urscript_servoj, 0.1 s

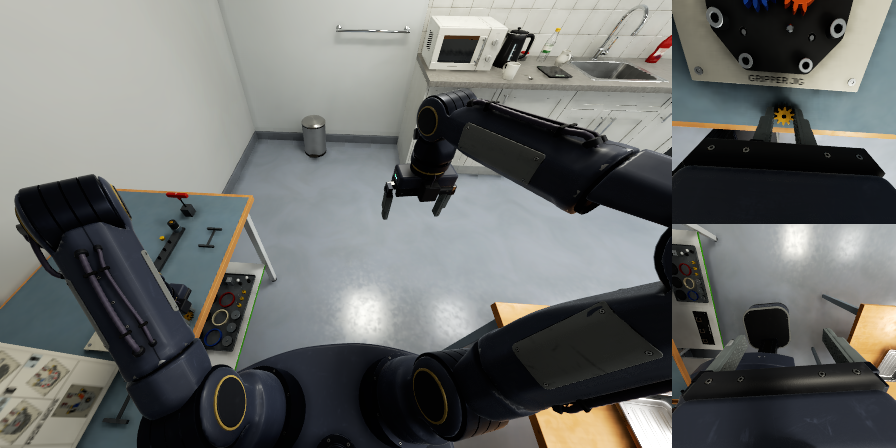R joints -4 7 13 97 -21 83 20, 394 -207 370, 0 0 -100, 0 -100 0, 110. L joints 12 44 -41 112 36 21 7, 323 441 13, 0 0 -100, 99 -16 0, 27. Torso joints 587. Base. Camera 48 -5 775, 62 -5 -78, -8 -100 0
servoj([-0.0624, 0.1246, 0.2224, 1.6884, -0.3656, 1.4432, 0.3530]) # right
rq_move(0) # right
servoj([0.2144, 0.7720, -0.7186, 1.9573, 0.6257, 0.3681, 0.1250]) # left
rq_move(193) # left
set_torso([0.587])
set_base([0.000, 0.000, 0.0000])

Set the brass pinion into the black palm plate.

servoj([0.1751, 0.7442, -0.7652, 1.9596, 0.6019, 0.4081, 0.1487]) # left
rq_move(255) # left
set_base([0.000, 0.000, 0.0003])
